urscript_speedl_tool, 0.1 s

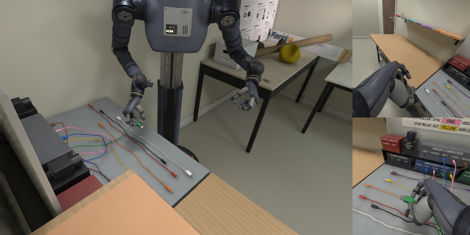R -145 642 798, 36 87 -35, -70 0 -71, 5, tips 18 32 106, 18 60 108, 7 45 63, -10 42 56, -22 42 51. L 291 493 774, -70 65 -29, -38 0 92, 13, tips 17 -27 107, 17 -67 108, 6 -44 74, -10 -40 66, -21 -39 60. Base. Camera 786, 4 59 81, 100 -6 0

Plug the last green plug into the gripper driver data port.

speedl(in_tool([-0.076, 0.057, -0.055, -0.17, 0.01, 0.35]), a=5) # right
rq_move(255) # right
set_thumb([0.000, 0.000, 0.000]) # right
set_index([0.000, 0.000, 0.000]) # right
set_middle([0.000, 0.000, 0.000]) # right
set_ring([0.000, 0.000, 0.000]) # right
set_little([0.000, 0.000, 0.000]) # right
speedl(in_tool([0.000, 0.000, 0.000, 0.00, 0.00, 0.00]), a=5) # left
rq_move(220) # left
set_thumb([0.000, 0.000, 0.000]) # left
set_index([0.000, 0.000, 0.000]) # left
set_middle([0.000, 0.000, 0.000]) # left
set_ring([0.000, 0.000, 0.000]) # left
set_little([0.000, 0.000, 0.000]) # left
set_base([0.000, 0.000, 0.00])
